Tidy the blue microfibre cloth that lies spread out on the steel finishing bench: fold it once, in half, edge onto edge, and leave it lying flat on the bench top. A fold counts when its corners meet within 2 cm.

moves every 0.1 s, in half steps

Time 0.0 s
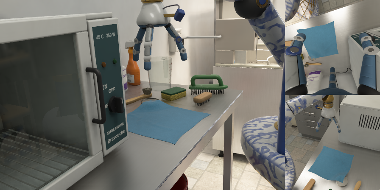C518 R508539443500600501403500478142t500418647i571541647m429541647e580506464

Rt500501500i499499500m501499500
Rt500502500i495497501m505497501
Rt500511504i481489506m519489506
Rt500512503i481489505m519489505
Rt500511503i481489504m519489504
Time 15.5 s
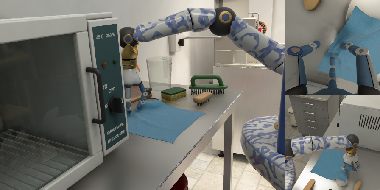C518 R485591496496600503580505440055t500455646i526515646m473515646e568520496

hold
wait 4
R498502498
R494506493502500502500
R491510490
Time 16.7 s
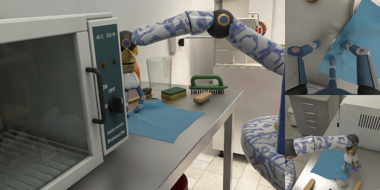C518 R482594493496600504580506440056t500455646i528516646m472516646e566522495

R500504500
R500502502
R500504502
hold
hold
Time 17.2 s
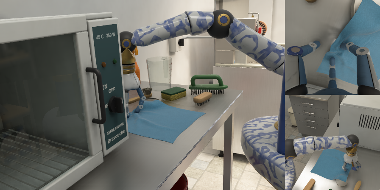C518 R483595493495600504580506440056t500455646i527516646m472516646e566522495

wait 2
Ri491495501m509495501
hold
Ri491494500m510495500
Ri495497500
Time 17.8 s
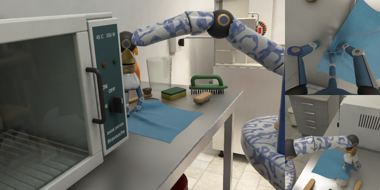C518 R483595493495600504580506440043t500455646i519511647m481511647e566522495

hold
hold
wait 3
Rt500514501i507504501m495503501
hold
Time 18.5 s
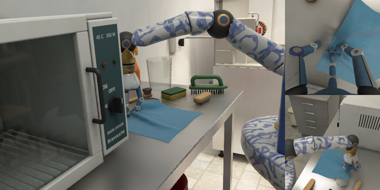C518 R483595493495600504580506440036t500462647i518510646m482510646e566522495

Rt500512500
hold
Ri503502500
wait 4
R498502500t500497500i508505501m489506500
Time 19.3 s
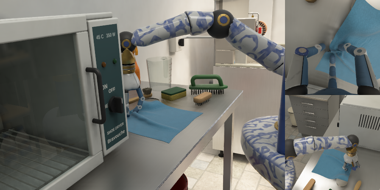C518 R482595493495600504580506440036t500470647i522513646m481511646e566522495

Rt500494500i511507501m485509500
R497502503i512507501m484509500
R497504503i510506501m488507500
R497504503i508504500
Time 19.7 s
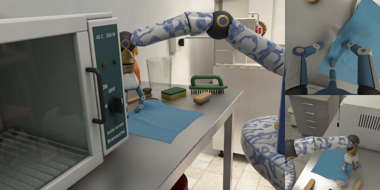C518 R482595494495600504580506440057t500464647i531518646m467519646e565523495

R497504503
R497504503
R497504503i504501501m499500501
Rm499499501
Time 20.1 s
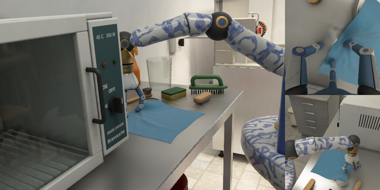C518 R481595494496600504580506440062t500464647i534521646m465522646e565524495

R498502502i503500502m500498502
R498498502i502499502m500498501
R498492502i501498501m501497501
R500482500
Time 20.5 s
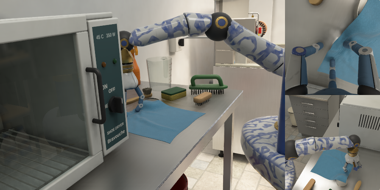C518 R481594495496600504580506440061t500464647i535520647m465519647e564524495

R500474500500500500500i497498500m503499500
R500482500i496499499
R500494500
hold
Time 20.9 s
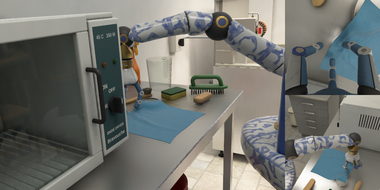C518 R481590495496600504580506440057t500464647i532518647m468519647e565524494

hold
R507490496500516500500t500503500i498499500m503498500
R514482491500536500500t500505500i496498500m505497500
R523476484500552500500t500505500m505497500
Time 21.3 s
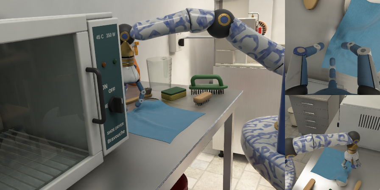C518 R483588493496600504568506427050t500468647i529517646m471517647e566522493

R530474479500564500500t500505500i496498500m505497500
R535476475500570498500t500504500i496498500m504498500
R537480473500570498500i496498500
R537486473500568498500t500503499i497498499m505497498
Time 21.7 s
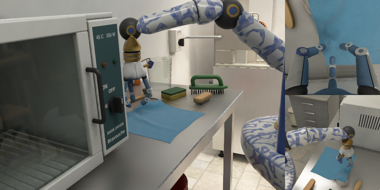C518 R490583488499600506522506403041t500472647i525515646m476514647e571514489

R539488473500568498500t500508498i491494497m511494496
R539490475500570500500t500500501i499499500m500499500
R541490472500570500500t500498501m497502501
R541492472500572498500
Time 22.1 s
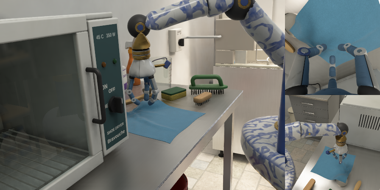C518 R499581482501600505470506405036t500473647i523513646m478513646e578507485

R539496473500570498500i502501501
R539498473500570498500
R541496474500570498500
R541498472500570498500
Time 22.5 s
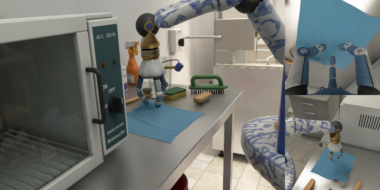C518 R508581476504600504426505433039t500473647i524514647m477514646e584503481

R541502472500570500500
R539504473500570500500
R541504474500570498500
R539508475498570498500
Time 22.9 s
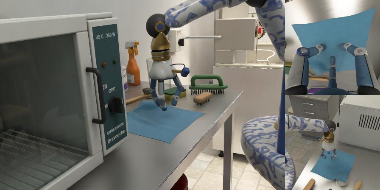C518 R516582470505600501402505479039t500473647i524514647m477514646e590498477

R539510475500570500500
R539514475500572500500
R537518475500570498500
R530520479500562498500
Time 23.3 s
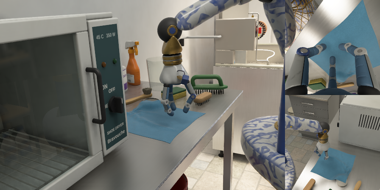C518 R525586464505600499405505531039t500473647i524514647m477514646e597495475

R523520484500552500500
R516516490500538500500
R511514493500526500500
R503508497500516500500
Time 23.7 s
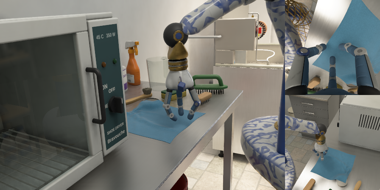C518 R528589462504600498417505555039t500473647i524514647m477514646e599494474

hold
hold
hold
R503502497
R509506494498498498500
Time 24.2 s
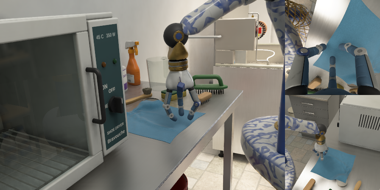C518 R528589462504600497417505556039t500473647i524514647m477514646e599494474

R508510492
R505512495
R503512495
R502512498
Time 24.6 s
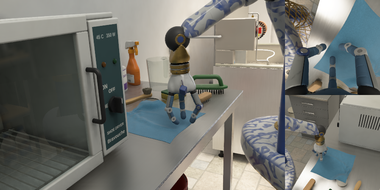C518 R529592460505600497417506555039t500473647i524514647m477514646e599494473

R502510500
hold
R500502500
R500504500
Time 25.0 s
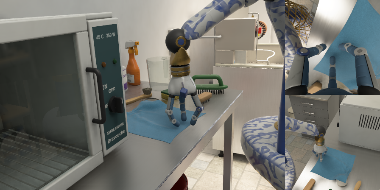C518 R529593460505600497417506555039t500473647i524514647m477514646e598495473

hold
R500502500
R500504500
hold
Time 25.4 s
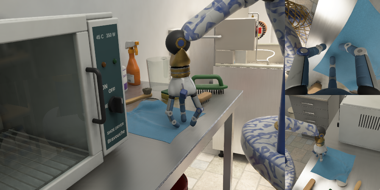C518 R529594460505600496417506555039t500473647i524514647m477514646e598495473

R500502502
hold
R500500500
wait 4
R500502500
R502504500
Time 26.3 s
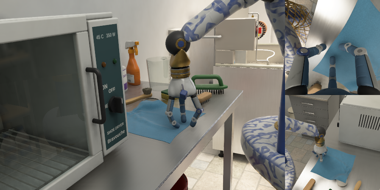C518 R529595460505600496417506555038t500473647i524513646m477514646e598495473

R502504500
hold
Rm499500501
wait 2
R501504496i501501501
R505504487500498500500m498500501
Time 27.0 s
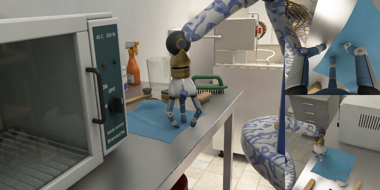C518 R529595460505600497417506555038t500473647i523514646m477514646e598495473

R509504477
R511502469500498500500
R515502466500496500500
R517504467
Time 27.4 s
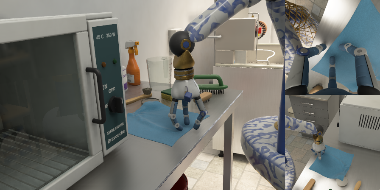C518 R531595455504600497416505554039t500473647i523514647m476513647e599494472

R520502469500496498500
R520502471500496498500i502500500
R521502475
R524502478500496500500
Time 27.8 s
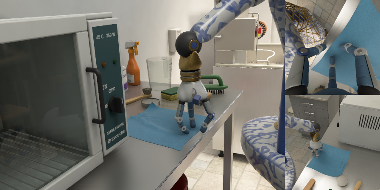C518 R535595448504600498415505552039t500473647i524514647m476514647e601494470

R525502482m499501501
R521502485
R518502490
R513502493
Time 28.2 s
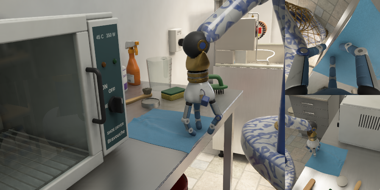C518 R540595445504600498414505550040t500473647i525514647m476514647e604492470

R509502494i500499500
Ri499500500
Rm499499500
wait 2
R502504500500500502500
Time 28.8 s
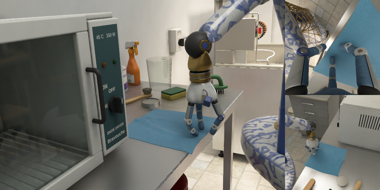C518 R541595444504600498414505550039t500473647i524514647m476514647e605492470

R504504499504500509500
R504504499508500517500
R506504499511500522500
R507504496514500525500
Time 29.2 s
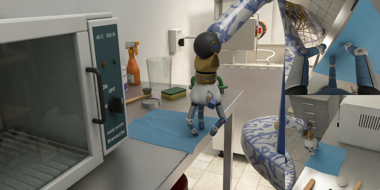C518 R541595444494600504414493550039t500473647i524514646m477513646e609491469

R507506496516500527500i500499500
R505506497516500527500
R506506499515500527500
R506504499514500525500
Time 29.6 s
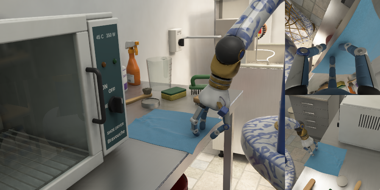C518 R542596443474595515417470548039t500473647i524513646m476513646e615489468

R504504499507500515500
R500502498504500507500m498500501e497500505
R500502500503500505500i500501501
Ri500501500
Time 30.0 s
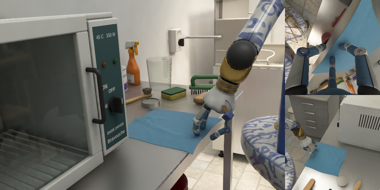C518 R542596443466592520420461546039t500473647i524513646m476514647e616489469

R502502500501500504500m499500500e495500505
R502502500501500504500
R500500500500500500500
hold
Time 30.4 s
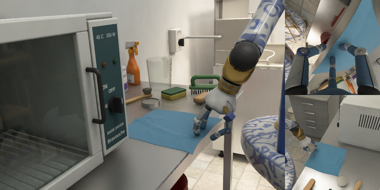C518 R542596443464591521421459546040t500473647i524514646m475514647e616489469

Rm501500500
Rm501500500
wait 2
R500498500500500498500
R500496500497500495500
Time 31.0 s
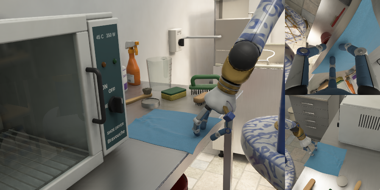C518 R542596443465591520421460546039t500473647i524514646m476514647e616489470

R498496500494500493500
R498498500494502493500
R498498500497500495500
hold
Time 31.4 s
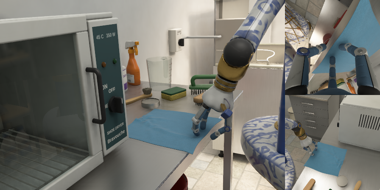C518 R542595443469594517419465547039t500473647i524514646m476514647e615489470

R500500502
hold
Rt500502500i502501500m498501500
Rt500506500i514508501m486508501
Rt500506500i518510503m482510503
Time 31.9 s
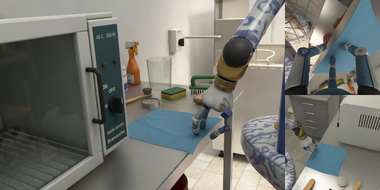C518 R542596443470594517419465547042t500475647i527516647m473516647e615489470

Ri518510502m482511502
Ri519510500m481511500
Ri519511498m481511498
Ri518510498m482510498
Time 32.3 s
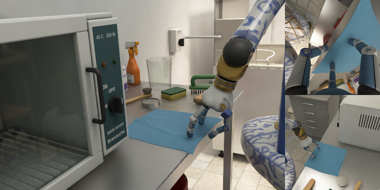C518 R542596443470594517419465547076t500479647i550529648m449529649e615489470

Ri513507498m488507498
Ri507504499
hold
hold
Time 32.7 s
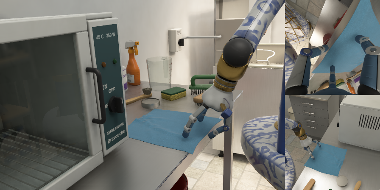C518 R542596443470594517419465547094t500479647i563536647m438536647e615489470

R500504500
R500508500502502500500
R498510500
R497508503
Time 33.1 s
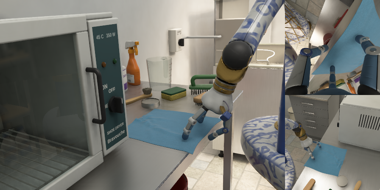C518 R542597443470594518419465547095t500479647i563536647m437536647e614490470

R495504505
R493502506500500498500
R495498503497502497500
R497496503494502493500
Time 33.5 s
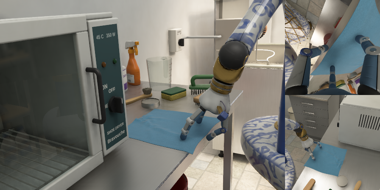C518 R541597444472594517419467549095t500479647i563536647m437536647e612490470

R497494503493502489500
R497492503493502485500
R496492501490502482500
R496492501488502482500
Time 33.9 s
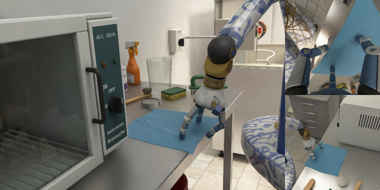C518 R540596445482598512417478551095t500479647i563536647m437536647e610490471

R496492501487500480500
R497492503487500480500
R497492503490502484500
R500494500493502489500
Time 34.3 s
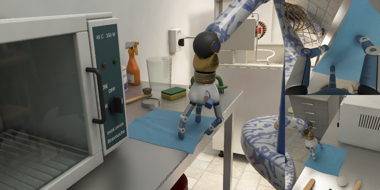C518 R540595445495600503416494553095t500479647i563536647m437536647e607491473

hold
R500500500
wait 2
R498496502
R497494503
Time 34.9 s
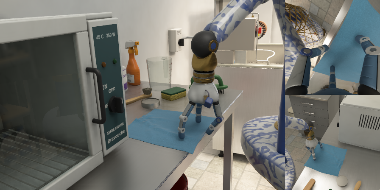C518 R540594445497600502416496554095t500479647i563536647m437536647e606492474

R497496503
R497500503
R498502502
R500504500
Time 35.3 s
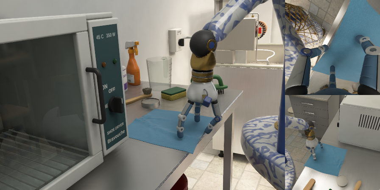C518 R539594445497600502416496554095t500479647i563536647m437536647e605492474

hold
R500500500
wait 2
R504500499
R507502496502500502500
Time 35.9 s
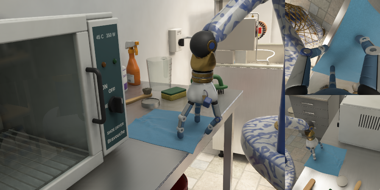C518 R540594445497600502416496554095t500479647i563536647m437536647e606492474

R509502494506500509500
R509504494510500516500
R511506495511500520500
R509508496513500520500
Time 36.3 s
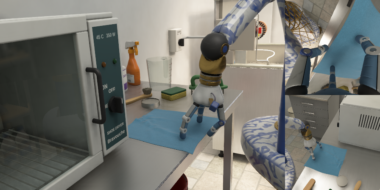C518 R541595444487599508417484553095t500479647i563536647m437536647e610490472

R507510496513500520500
R503510497513500520500
R500506500510500516500
R497504503507500511500
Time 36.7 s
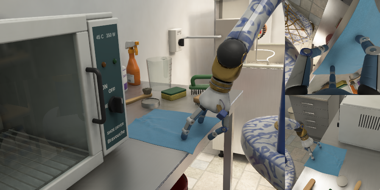C518 R541597444474595517420469551095t500479647i563536647m437536647e612490470

R495504505503500505500
R495502503
R495500503
hold
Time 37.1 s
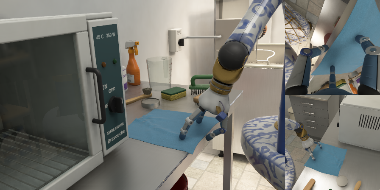C518 R540598445472594518420466550095t500479647i563536647m437536647e612490470

hold
hold
R500494500497500495500
R498490500491500490500
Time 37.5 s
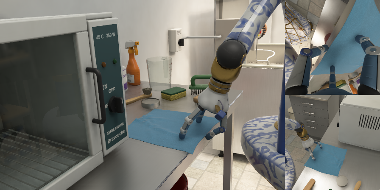C518 R540597445474595517420469551095t500479647i563536647m437536647e612490470

R497490503491500486500
R497492503490500484500
R498494502490500484500
R496494501491500486500
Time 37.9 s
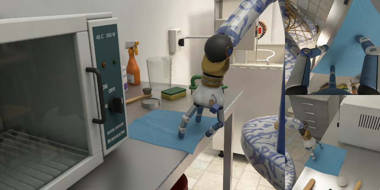C518 R540595445485598510417482553095t500479647i563536647m437536647e610490472

R496494501491500488500
R495496503493500487500
R495496503493500489500
R495496503493500489500e489504498
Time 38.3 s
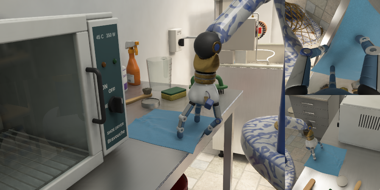C518 R539595445493600504416492554095t500479647i563536647m437536647e607491473

R495496503494500493500
R497498503497500497500
R497498503500500498500
hold
